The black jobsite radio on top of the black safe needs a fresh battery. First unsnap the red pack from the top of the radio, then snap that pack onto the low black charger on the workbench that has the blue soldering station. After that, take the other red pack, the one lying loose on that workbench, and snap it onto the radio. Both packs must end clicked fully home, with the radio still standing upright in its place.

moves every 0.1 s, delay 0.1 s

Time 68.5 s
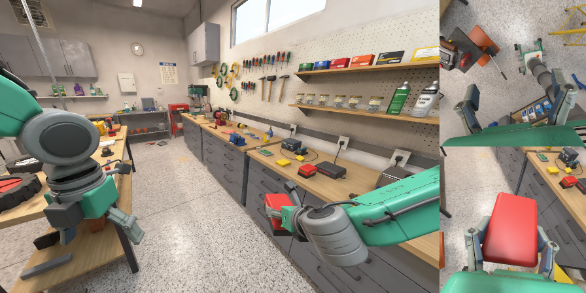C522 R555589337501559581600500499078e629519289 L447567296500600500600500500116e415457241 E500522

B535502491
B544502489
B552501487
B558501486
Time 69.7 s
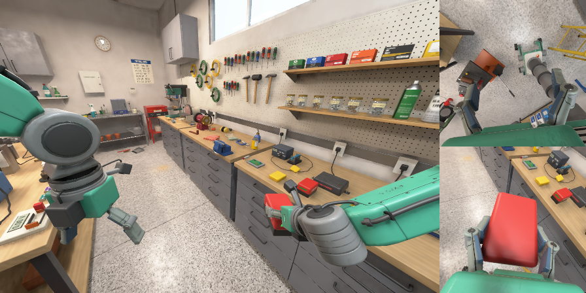C522 R555589337501559581600500499078e629518288 L447567296500600500600500500116e415457240 E500522

B562501484
B555502486
B548502488
B540501490
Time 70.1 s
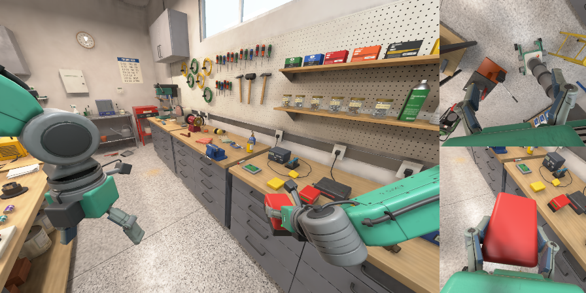C522 R555589337501559580600500499078e629518287 L447567296500600499600500500116e415457239 E500522

B532501492
B522501494
B513501497
B506500497
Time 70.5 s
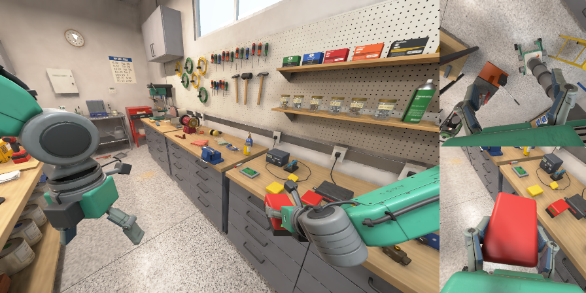C522 R555589337501559581600500499078e629518287 L447567296500600499600500500116e415457239 E500522

B507500492
B514500482
B524500470
B533500460
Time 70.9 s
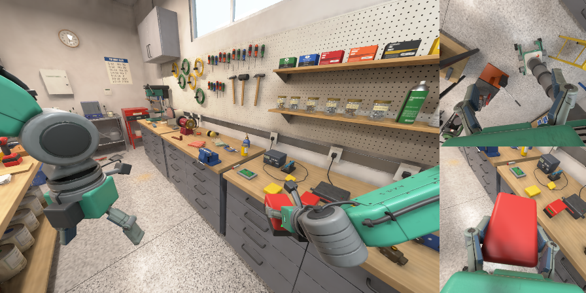C522 R555589337501559581600500499078e629519290 L447567297500600500600500500116e415457242 E500522

B541500451
B549500442
B555499433
B560499427
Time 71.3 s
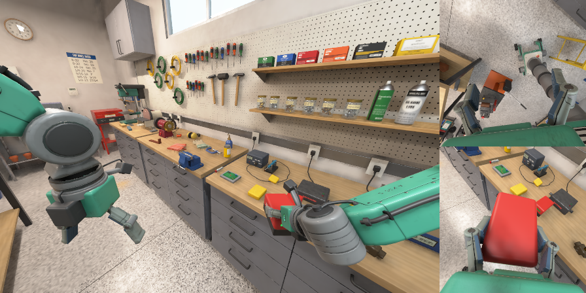C522 R555589338501559581600500499078e629519289 L447567297500600500600500500116e416457241 E500522

B564498423
B568498419
B570498416
B570498416
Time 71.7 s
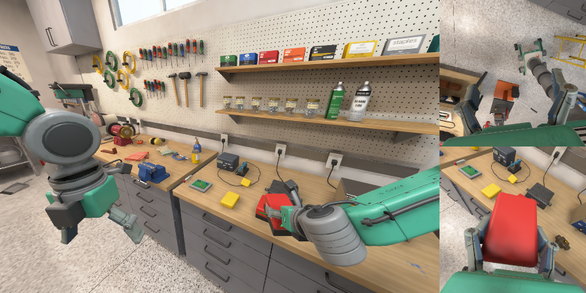C522 R555589337501559581600500499078e630519289 L447567297500600500600500500116e417457241 E500522

B569498418
B567498420
B563498423
B559499428
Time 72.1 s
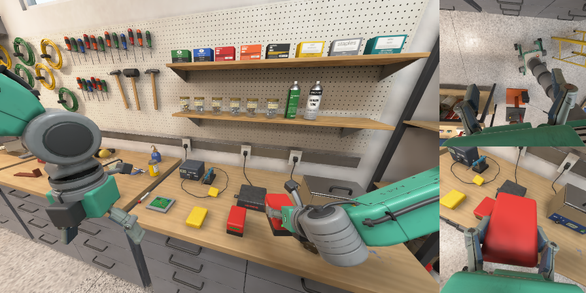C522 R555589337501559581600500499078e630519288 L448567296500600500600500500116e417457240 E500522

B554499435
B547500443
B540500452
B532500461
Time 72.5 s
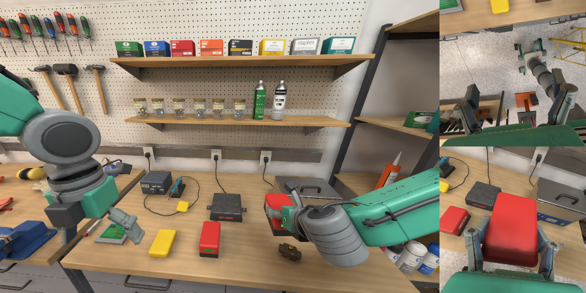C522 R555589337501559581600500499078e629518287 L447567296500600499600500500116e416457239 E500522

B524500471
B514500482
hold
hold
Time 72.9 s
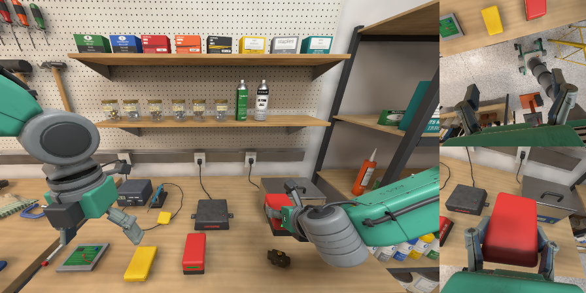C522 R555589337501559581600500499078e629518287 L447567296500600499600500500116e415457239 E500522

hold
hold
hold
hold
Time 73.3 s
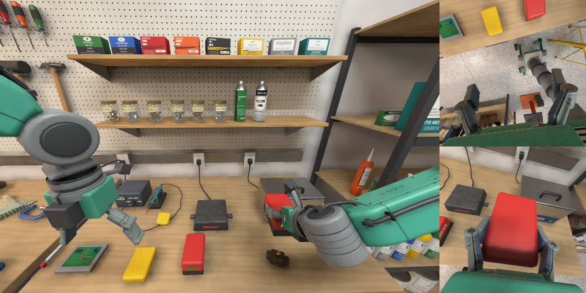C522 R555589337501559581600500499078e629519289 L447567296500600500600500500116e415457241 E500522

hold
hold
R494499498
R487503500
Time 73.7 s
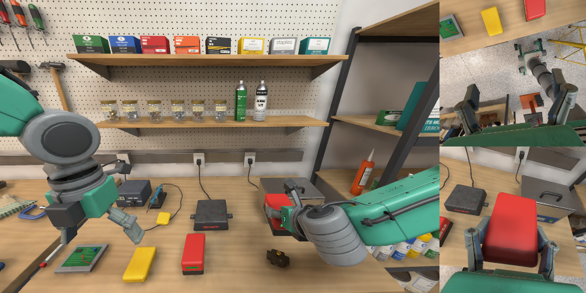C522 R555589337501559581600500499078e629519288 L447567297500600500600500500116e415457240 E500522

R476508502
R466512503e467511524
R459515504500499500500
R457516505
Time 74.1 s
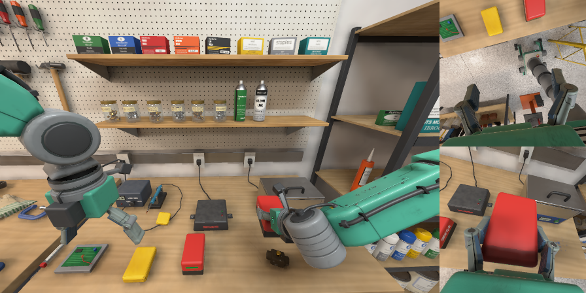C522 R546593339501559581600500499078e619521295 L447567297500600500600500500116e415457240 E500522

R456515505501498500500e457516521
R456515504e458518519
R456516503e458519516
R456516503e457518513
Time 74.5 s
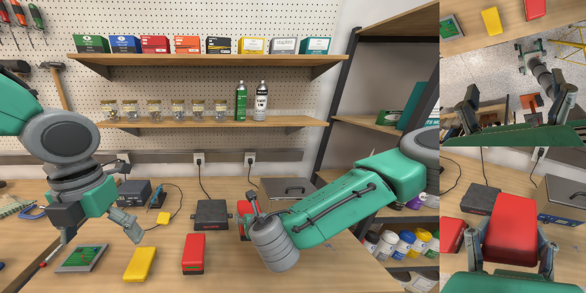C522 R529601341500559581600499501078e601527304 L447567296500600500600500500116e416457240 E500522

R457518502500499500500e459520510
R457516503e459519507
R460515503e461517504
R464513502501499501500e466517502 Le500502503
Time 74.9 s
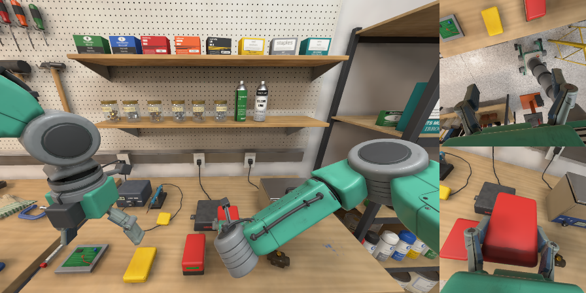C522 R511610343499559581600499501078e583536309 L447568296500600500600500500116e416457240 E500522

R474508501
R485504501501499500500
R495502500
R500498499
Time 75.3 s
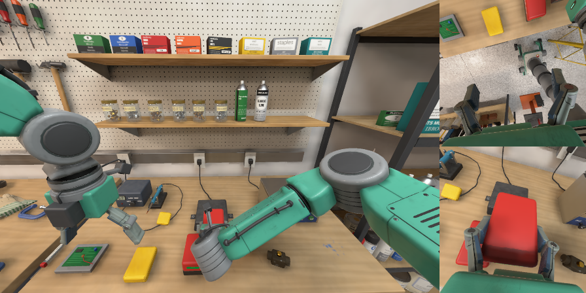C522 R499615345498559581600500502078e572541309 L447567296500600500600500500116e416457240 E500522

hold
hold
hold
hold
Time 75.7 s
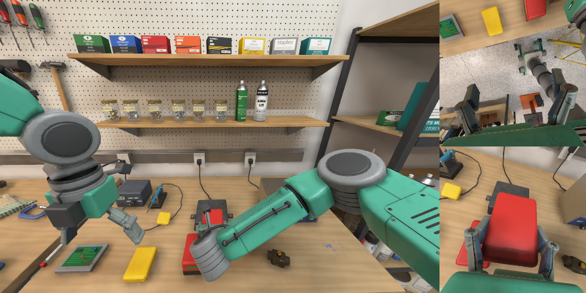C522 R498615345498559581600500502078e572541309 L447567296500600500600500500116e416457240 E500522

R502497499
R503497499
hold
hold
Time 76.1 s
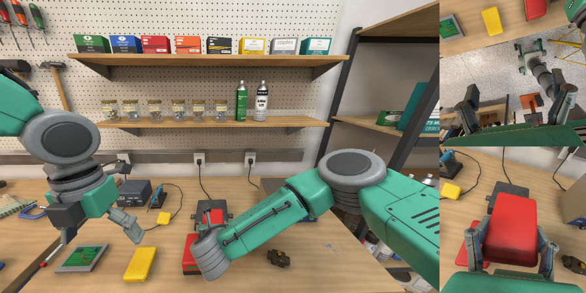C522 R499615345498559581600500502078e572541309 L447567296500600500600500500116e416457240 E500522

hold
R499498504
R498499513
R495501524e497506500
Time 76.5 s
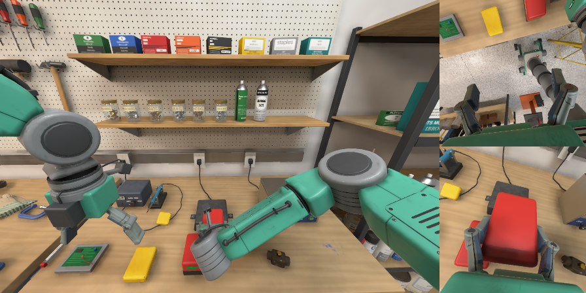C522 R499615346498559581600500503078e572541309 L447567296500600500600500500116e416457240 E500522

R493501533e495509500
R491501540e492509500
R491501544e487510499
R491502545e485512498
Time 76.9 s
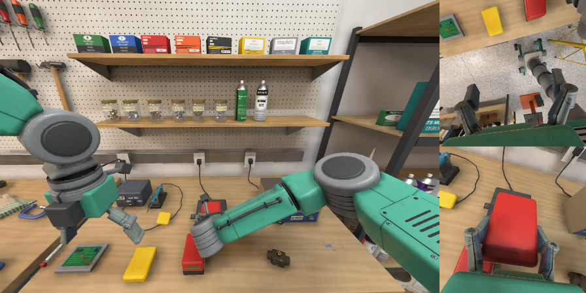C522 R495617359499559581600499502078e569544309 L447567296500600500600500500116e416457240 E500522

R492503545e483515498 Le499502504
R493503543
R494508537500500501500
R495508527
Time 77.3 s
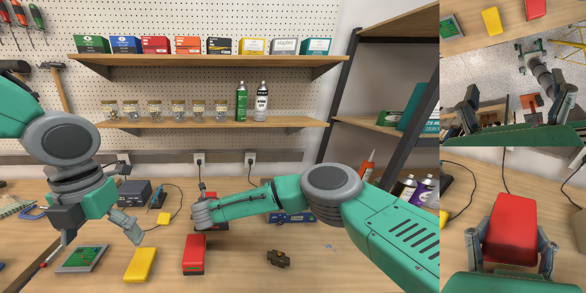C522 R492620379499559581600499502078e563549308 L447568296500600500600500500116e416457240 E500522

R498511517
R500510509
R502506504
R502501500
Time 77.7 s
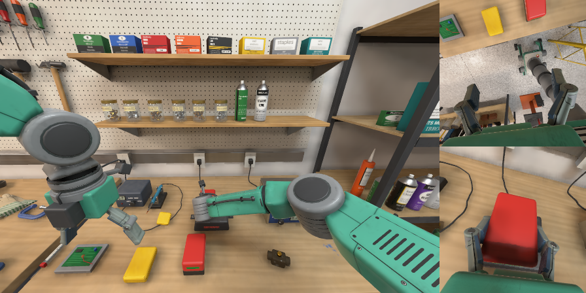C522 R490626388498559580600500502078e556555306 L447567296500600500600500500116e416457240 E500522

hold
hold
hold
R501499498501500500500e498508499
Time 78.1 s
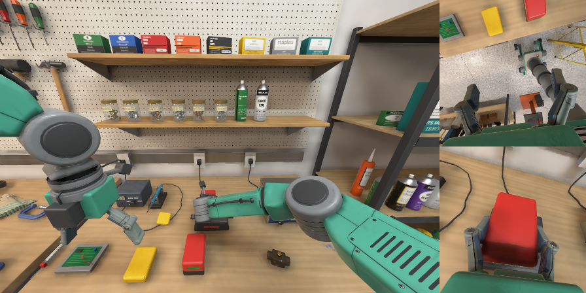C522 R490627389498559581600500502078e556556306 L448567296500600500600500500116e416457240 E500522

R501501497
R501504497
R500503498
R500505498
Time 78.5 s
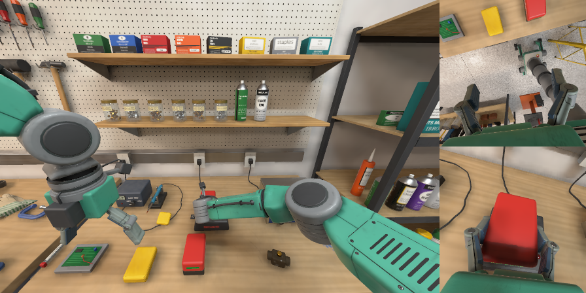C522 R490628389498559581600500502078e556557306 L448567296500600500600500500116e416457240 E500522

R501504498
R501506498
R501507498
hold
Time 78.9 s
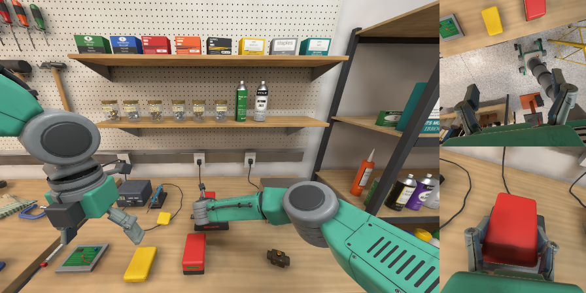C522 R490629389498558581600500502078e555559306 L447567296500600500600500500116e416457241 E500522

hold
R501500498
R501495497
R501494497
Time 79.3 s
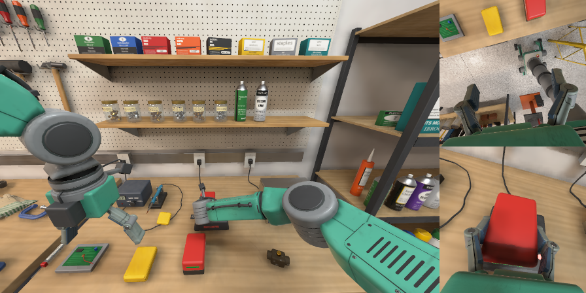C522 R490629390498558581600500502078e554559306 L447567297500600500600500500116e416457241 E500522

hold
hold
hold
R501496498499500500527
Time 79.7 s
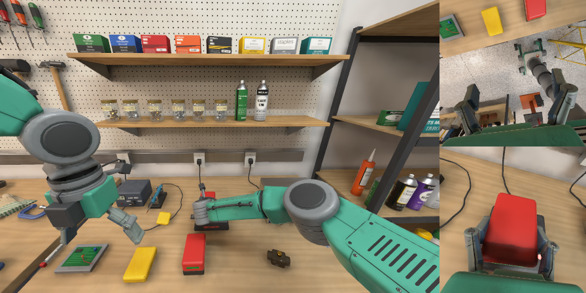C522 R490629389498558581600500502078e555558305 L447567296500600500600500500116e416457240 E500522

R501497498
R501498498
hold
hold
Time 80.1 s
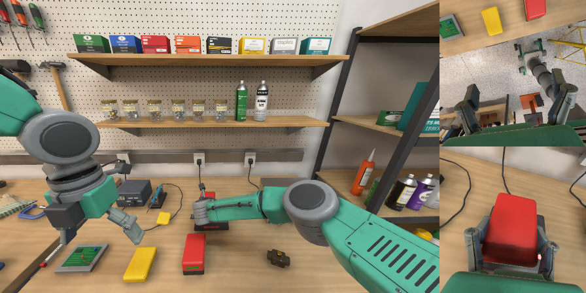C522 R490629389498558581600500502078e555558306 L447567296500600500600500500116e416457240 E500522

R502499497
R502497493
R502495487e508498501
R503492476e511494504
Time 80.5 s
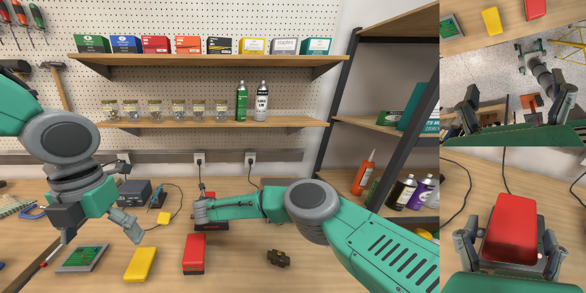C522 R490629388498559581600500502108e555557306 L447567296500600500600500500116e416457240 E500522

R503489466e516488504
R501487458500500500505e512486504
R498486454500500500504e507487503
R495491451e503489501
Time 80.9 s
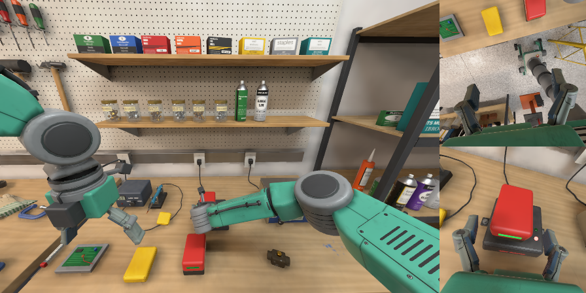C522 R490625376498559581600500502108e562552308 L448567296500600500600500500116e416457240 E500522

R495496451e498495500
R494499451e494499499
R493503451500500500504e491502498
R493504450e489505498 Le500502503
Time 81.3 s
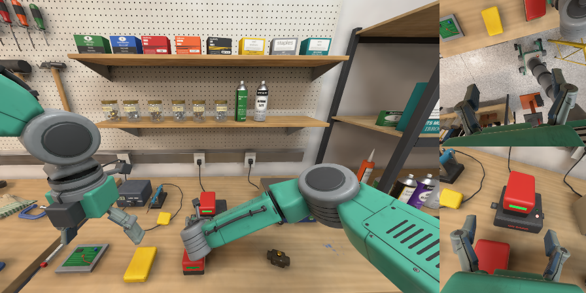C522 R488623356498559581600500503112e562549308 L447568296500600500600500500116e416457241 E500522

R494506449e486509497
R493505452e487508497
R492502459499501500500e484506496
R493502469e486508496
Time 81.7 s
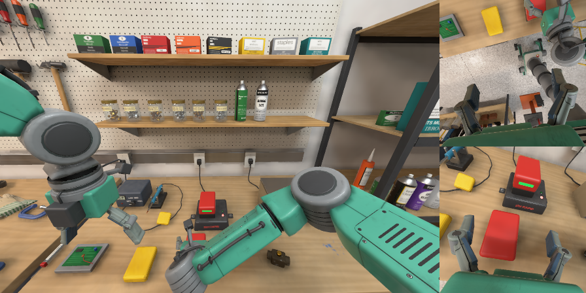C522 R485625336497559581600500503116e558551307 L447567297500600500600500500116e416457240 E500522

R496501478
R499499488
hold
hold
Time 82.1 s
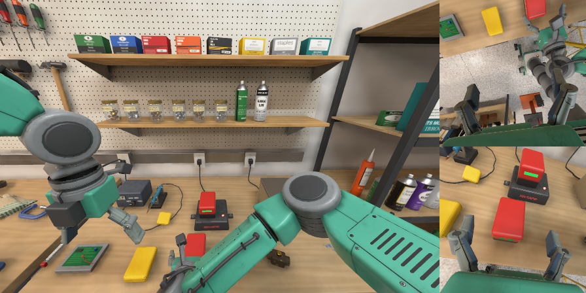C522 R483626327498560580600500502116e554553306 L448567297500600500600500500116e416457241 E500522

hold
R501502505500499500495
R501507511500499500492
R501514518501500500500
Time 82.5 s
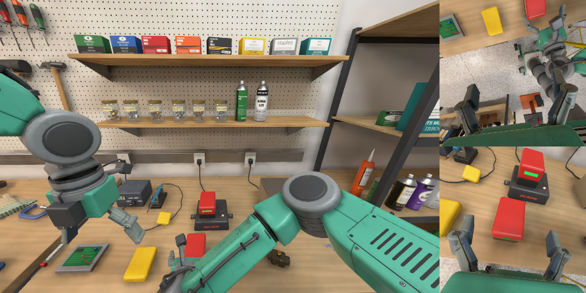C522 R483626328498560580600500503116e554553306 L448567297500600500600500500116e416457241 E500522

R499520521e499514498
R498522520e497518497
R498521516e498517497
R500518510
